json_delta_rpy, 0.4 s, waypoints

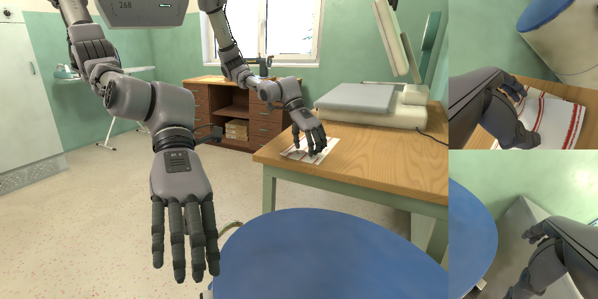R 732 -115 873, 22 -13 -97, 97 -11 23, 96, tips 15 -12 123, 26 105 124, 5 106 125, -16 106 122, -40 102 103. L 389 409 786, 4 12 -99, -100 6 -3, 64, tips 15 -7 124, 24 -86 126, 5 -86 125, -14 -87 122, -36 -87 109. Base. Camera 1012 -196 1136, -83 40 -38, 44 90 -4

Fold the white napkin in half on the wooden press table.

{"right": {"position": {"x": -0.1, "y": -0.8, "z": -0.3}}, "left": {"position": {"x": 0.0, "y": 0.0, "z": -6.0}, "rotation": {"roll": 0.0, "pitch": 0.0, "yaw": -0.5}, "grip": 0.67, "thumb": {"thumb_x": 0.1, "thumb_y": 0.4, "thumb_z": -0.1}, "index": {"index_x": 0.0, "index_y": -0.2, "index_z": 0.0}, "middle": {"middle_x": 0.0, "middle_y": -0.2, "middle_z": 0.0}, "ring": {"ring_x": 0.0, "ring_y": -0.2, "ring_z": 0.0}, "little": {"little_x": 0.3, "little_y": 0.0, "little_z": 0.0}}, "base": {"forward": 0.1, "left": 0.1, "turn_left": 0.0}}
